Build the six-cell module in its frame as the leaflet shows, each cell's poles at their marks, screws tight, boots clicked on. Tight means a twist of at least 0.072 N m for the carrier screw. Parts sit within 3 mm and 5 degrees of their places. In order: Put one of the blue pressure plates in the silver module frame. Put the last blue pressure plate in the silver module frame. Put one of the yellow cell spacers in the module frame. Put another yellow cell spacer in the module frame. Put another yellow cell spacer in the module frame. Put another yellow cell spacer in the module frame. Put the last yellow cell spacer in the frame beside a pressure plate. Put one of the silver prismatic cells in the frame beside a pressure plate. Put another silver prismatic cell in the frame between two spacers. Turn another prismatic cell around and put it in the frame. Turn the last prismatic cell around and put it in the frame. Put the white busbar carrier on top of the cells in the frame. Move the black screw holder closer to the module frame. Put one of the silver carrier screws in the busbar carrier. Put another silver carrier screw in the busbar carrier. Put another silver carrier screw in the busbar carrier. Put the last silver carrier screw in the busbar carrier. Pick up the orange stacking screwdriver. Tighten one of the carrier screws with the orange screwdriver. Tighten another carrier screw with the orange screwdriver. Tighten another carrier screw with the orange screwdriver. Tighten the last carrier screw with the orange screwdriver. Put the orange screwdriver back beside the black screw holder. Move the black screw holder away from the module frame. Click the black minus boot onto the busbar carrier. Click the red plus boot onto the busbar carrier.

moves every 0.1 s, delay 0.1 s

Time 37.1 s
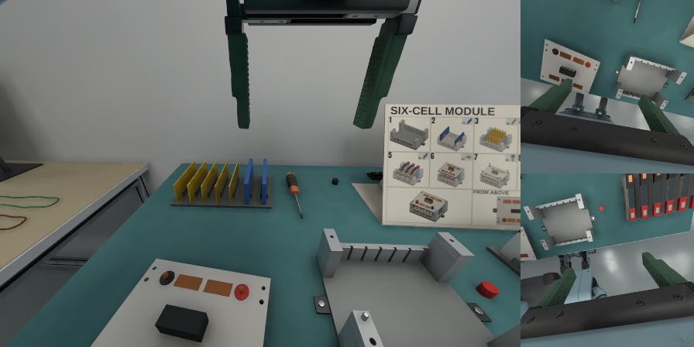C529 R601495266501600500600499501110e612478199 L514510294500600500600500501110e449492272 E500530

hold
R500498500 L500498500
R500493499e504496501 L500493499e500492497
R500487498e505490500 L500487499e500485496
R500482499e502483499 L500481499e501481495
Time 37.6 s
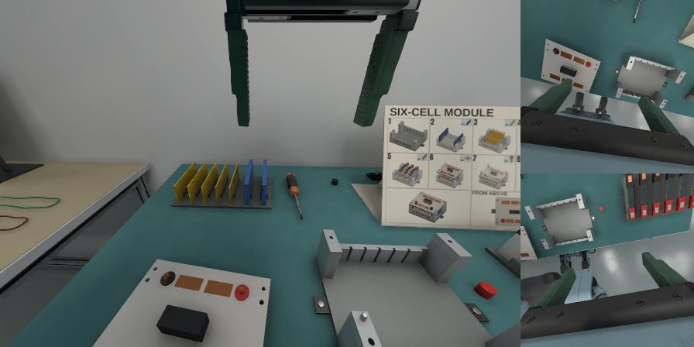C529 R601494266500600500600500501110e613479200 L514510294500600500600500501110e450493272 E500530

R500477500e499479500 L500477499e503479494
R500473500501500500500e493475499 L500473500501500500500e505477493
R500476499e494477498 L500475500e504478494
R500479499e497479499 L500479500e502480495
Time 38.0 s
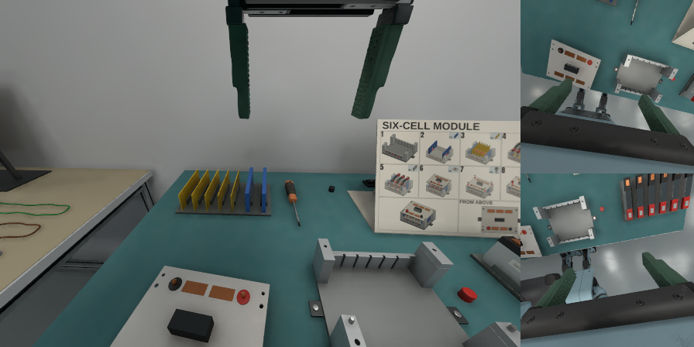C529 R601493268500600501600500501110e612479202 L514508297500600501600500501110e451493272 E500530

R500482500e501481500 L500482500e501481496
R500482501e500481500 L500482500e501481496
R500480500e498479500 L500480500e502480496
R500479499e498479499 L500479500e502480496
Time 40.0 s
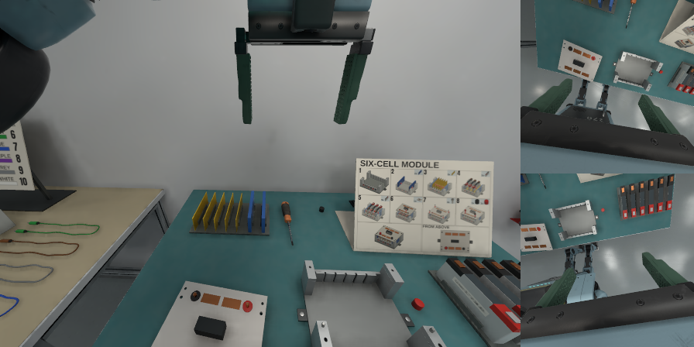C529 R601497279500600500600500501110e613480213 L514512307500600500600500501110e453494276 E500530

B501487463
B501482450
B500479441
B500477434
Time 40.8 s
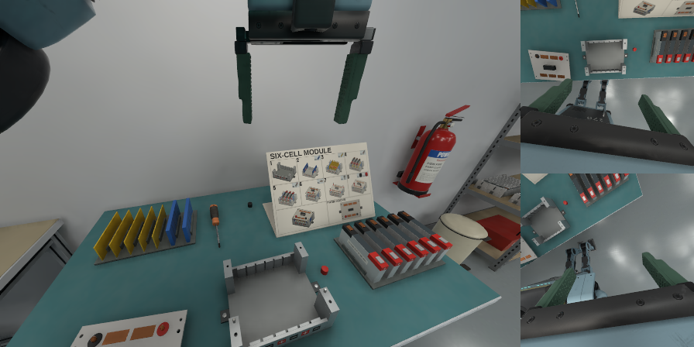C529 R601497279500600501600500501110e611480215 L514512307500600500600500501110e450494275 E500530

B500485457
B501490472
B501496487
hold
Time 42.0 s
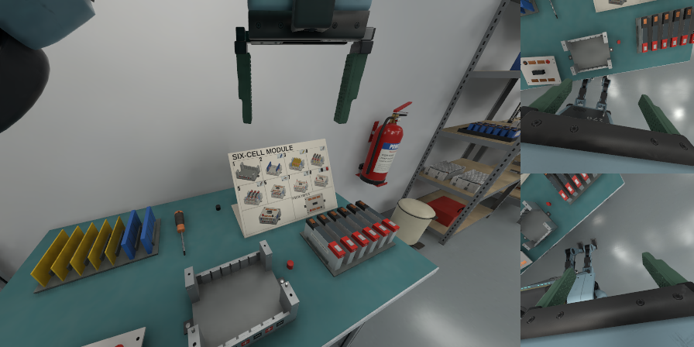C529 R601497279500600500600500501110e613480213 L514512307500600500600500501110e453494276 E500530

E500501
E507514
E519538
E531561
E535568
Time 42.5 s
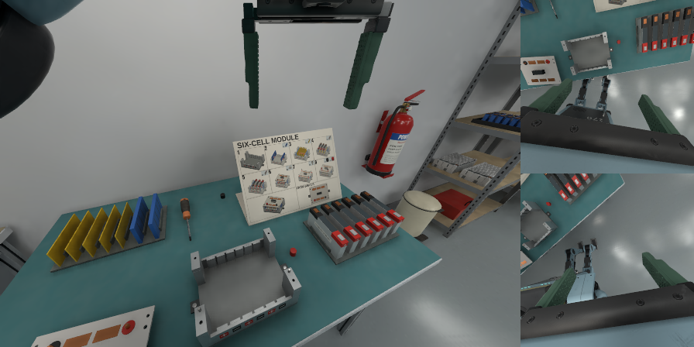C534 R603495275500600500600500496110e612478209 L517510307500600500600500496110e455492279 E503535

E527553
hold
hold
hold
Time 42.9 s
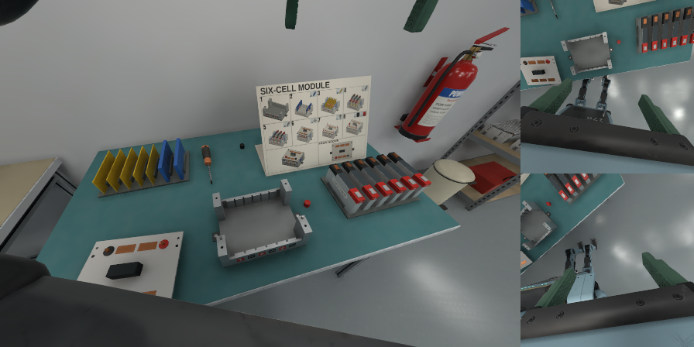C547 R608490266500600500599500485110e609474199 L526506307500600500599500485110e461488286 E509547

hold
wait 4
R502502500500501501500
R504504499500502502500
R507507498501503503500
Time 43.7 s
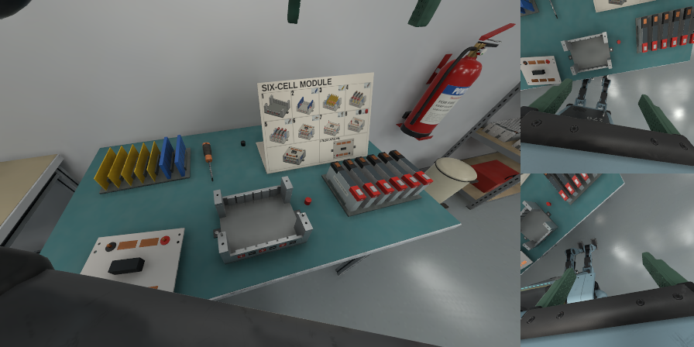C547 R608490266500600500599500484110e610474199 L526506307500600500599500485110e462488287 E509548

R509510497501505504500
R511513496501506505500
R512516496501507506500
R513519497501507507500
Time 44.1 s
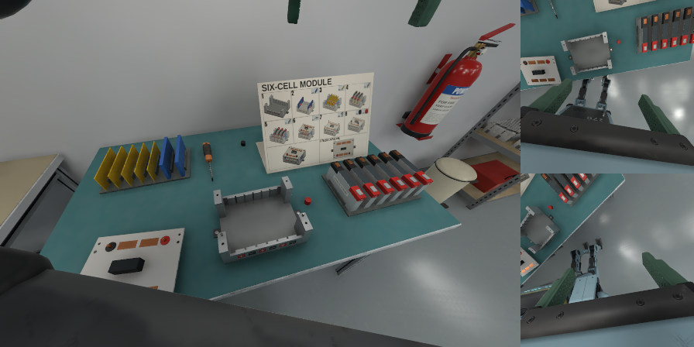C547 R612495265494600502597506478110e614477196 L526506307500600500599500485110e461488287 E509548

R513522497501508508500
R513526498500509510500e523524493
R511529499500509511500e524527494
R509533500499509512500e524530494
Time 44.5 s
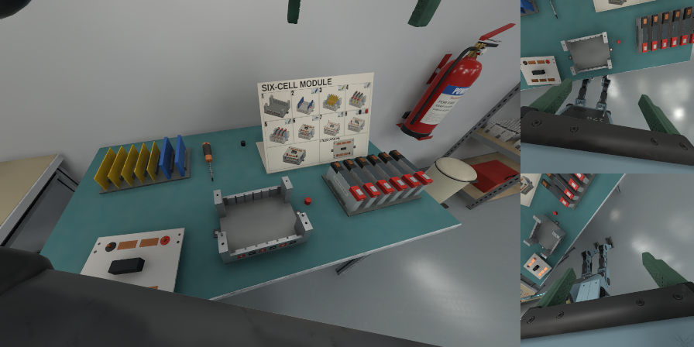C547 R617504264482598504592519466110e622486192 L526506307500600500599500485110e461488287 E509548

R506535501498509513500e524532495
R502537503498508513500e523535497
R496539505497508514500e523539499
R491540507496507515500e522541503
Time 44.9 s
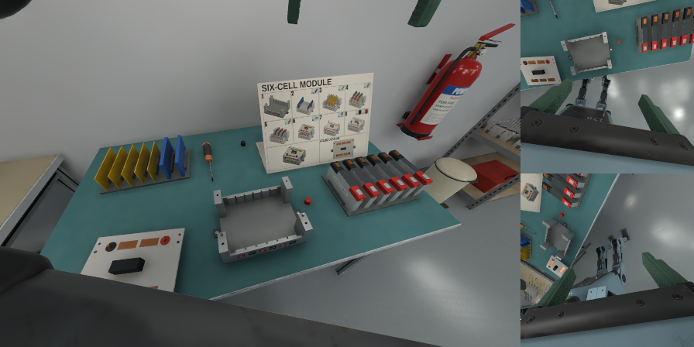C547 R620520264464593506581535453110e633500190 L526506307500600500599500485110e461488287 E509548

R485540509495506515500e520542506
R478539511495504515500e518543509
R472536511495501515500e516544513
R467534511497496515500e514547518
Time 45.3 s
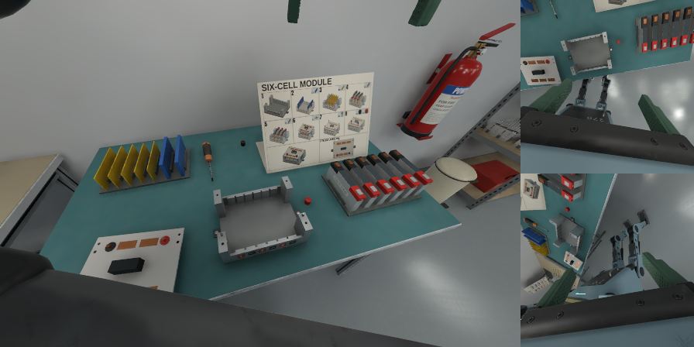C547 R613538268444583504567548443110e642519193 L526505307500600500599500485110e461488287 E509548

R466533512501490514500e511546523
R471531514504487510500
R481529517505490505500e505534526
R489529520503493500500e502525526
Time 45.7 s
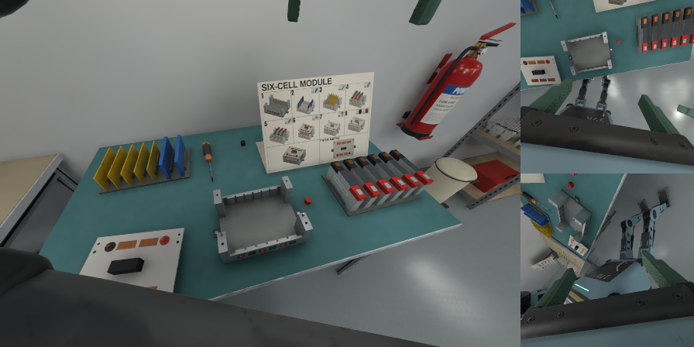C547 R599552273429570496563561451110e647538203 L526505307500600500599500485110e462487286 E509548

R494529523501496495500e500518528
R495530526500498492500e499514529
R494528527500498490500e497512531
R493525526501498489500e496507531
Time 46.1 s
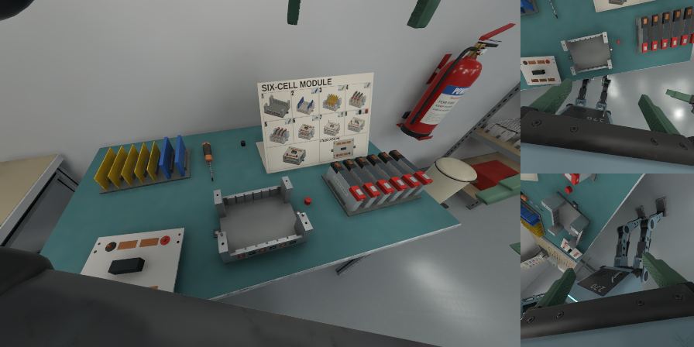C547 R595565283433574492569559458110e647548215 L526506307500600500599500485110e461488287 E509548

R492523526501497488500e495503531
R493520525501497487500e494500531
R493517524502497487500e493495530
R494514523502497486500e493493527
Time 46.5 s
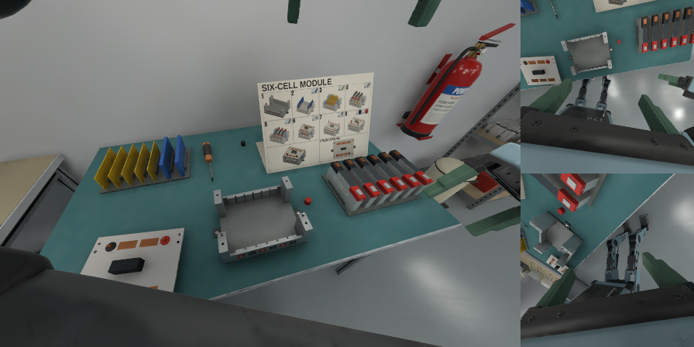C547 R592575294447584490580546462110e644550229 L526505307500600500599500485110e461488287 E509548

R496511523503497486500e492492526
R497509522503497486500e491490526
R498507520503498486500e491488523
R499504518504498487500e492488519
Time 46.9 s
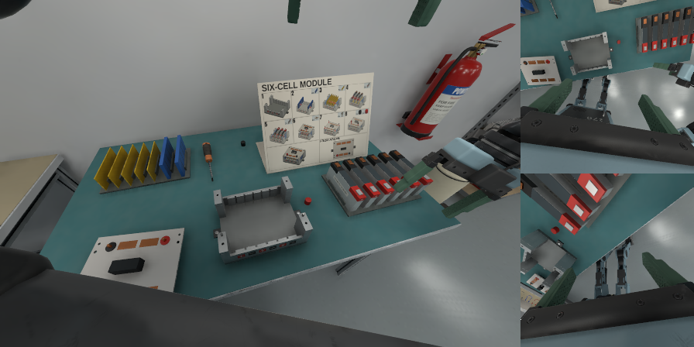C547 R590581304467594491590529468110e641546241 L526505307500600500599500485110e461488287 E509548

R500502516504498488500e492487517
R501501515503498488500e493488514
R502499514503499489500e492488514
R502499511503499491500e494491510
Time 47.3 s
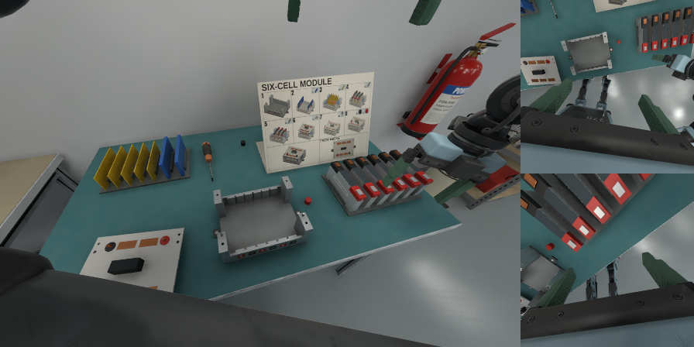C547 R589582312485599495595513472110e637541249 L526505307500600500599500485110e462487286 E509548

R502499509503499492500e496491506
R502499507502499494500e496492506
R502498505501499496500e497494504
R502499503501500497500
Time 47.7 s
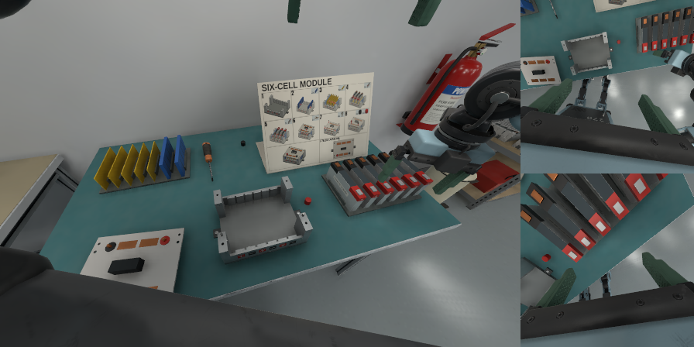C547 R590582316497600499596502474110e634537253 L526505307500600500599500485110e462488287 E509548

hold
hold
hold
L495504503
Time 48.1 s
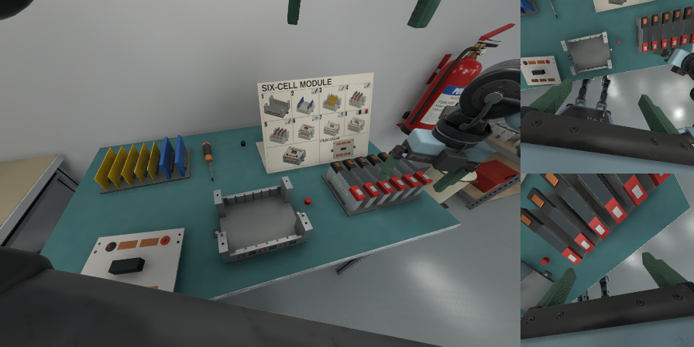C547 R591582317500600500596500474110e634536254 L526506308500600500599500485110e461488287 E509548

L489509507500499500500
R499500501 L480516513500497500500
L471523518500496500500
L463530523500496500500
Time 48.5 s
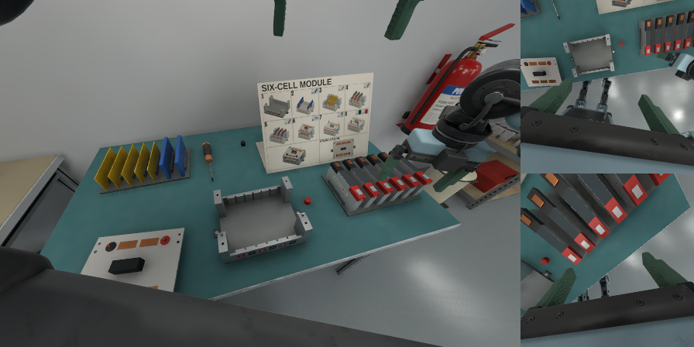C547 R591582317500600500596500474110e634536254 L521510311500600501599500487110e455489290 E509548

L459533526499495500500e455517517
L457534527499495500500e456517513
L457534527500495500460
L458535527500495500460
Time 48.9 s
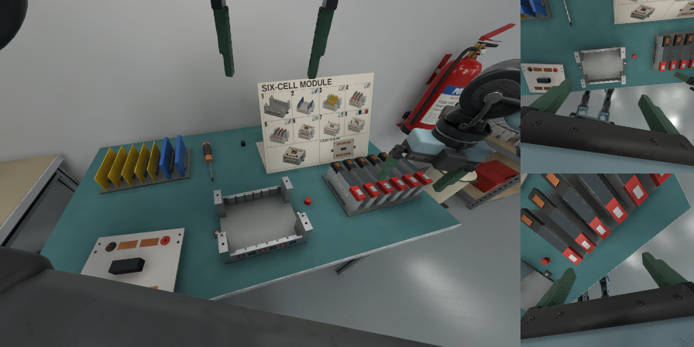C547 R591582317500600500596500474110e634536254 L502525323500600500600500495110e431499299 E509548

L457535527500495500460
L457535527500495501460
L457535527500494501460e467519500
L457535527500494500472e469519499
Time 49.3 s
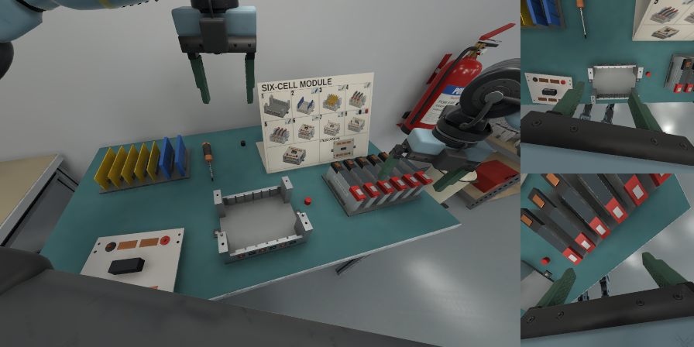C547 R591581317500600500596500474110e634536254 L485539334500600500600500502066e419507301 E509548

L457534527500495500500e472521499
L457534526500495500500e475520498
L457535527500495500500e477520497
L457534527500495500500e480520497
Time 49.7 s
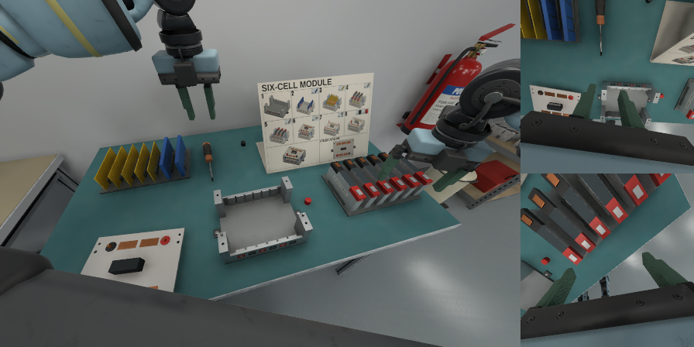C547 R591582317500600500596500474110e634536254 L466555346500600500599500511038e406516300 E509548

L457535527500495500500e484519498
L457535527500495501500e487518498
L458534527501495501500e490516498
L461532525501495500500
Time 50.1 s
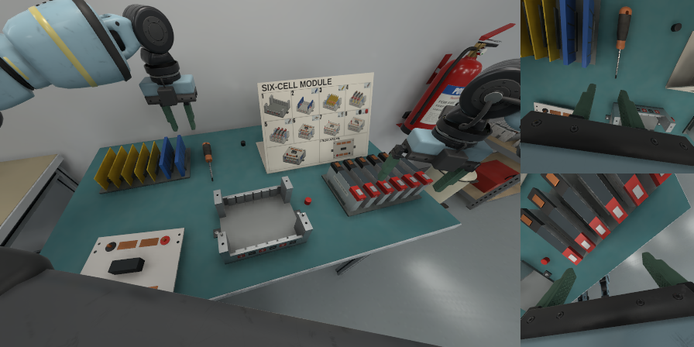C547 R591581317500600500596500474110e634536254 L447570358500600499598500518038e398525299 E509548

L465530522500495500500
L474528516
L483528510500498500500
L492523505
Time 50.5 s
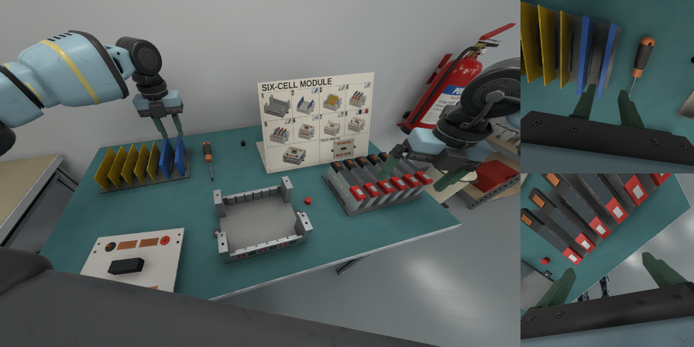C547 R591581317500600500596500474110e634536254 L431585368500600499597500525038e396533299 E509548

L497517502
L500509500501500501500
hold
hold
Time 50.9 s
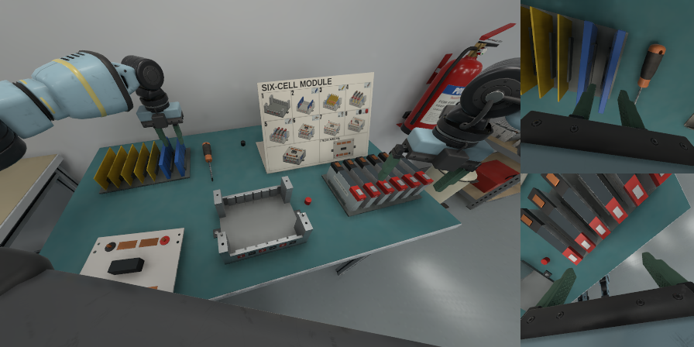C547 R591581317500600500596500474110e634536254 L429591369500600500597500526038e396535299 E509548

hold
L500505500
L500512500
L500519500
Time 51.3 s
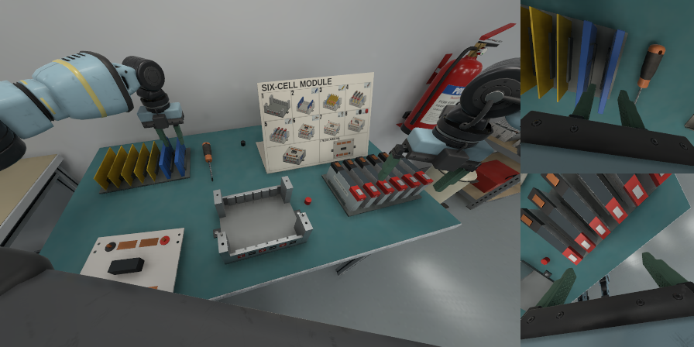C547 R591581317500600500596500474110e634536254 L430592369500600500597500526038e396535299 E509548

L500523500e501506501
L500520500500499500500
L500514500500499500462
L500509500
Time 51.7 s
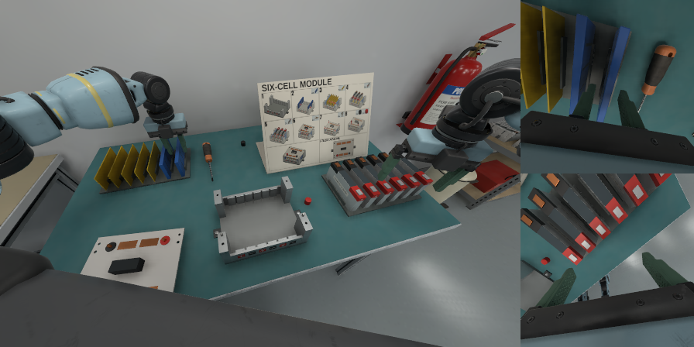C547 R591581317500600500596500474110e634536254 L430601369500600500597500526038e396538300 E509548

hold
hold
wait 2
L500499500
L500495500
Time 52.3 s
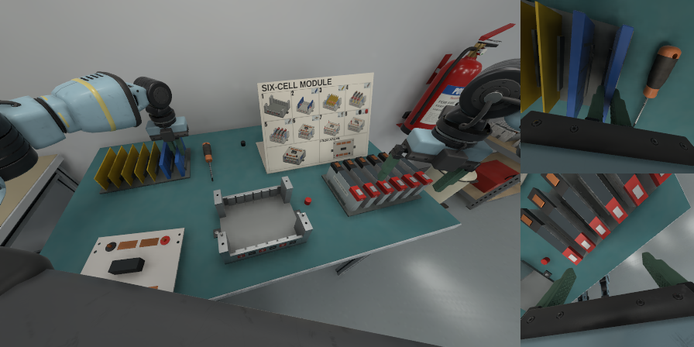C547 R591582317500600500596500474110e634536254 L430603369500600500596500526011e396540300 E509548

L500490500
L500486500
L500482500
L500477500
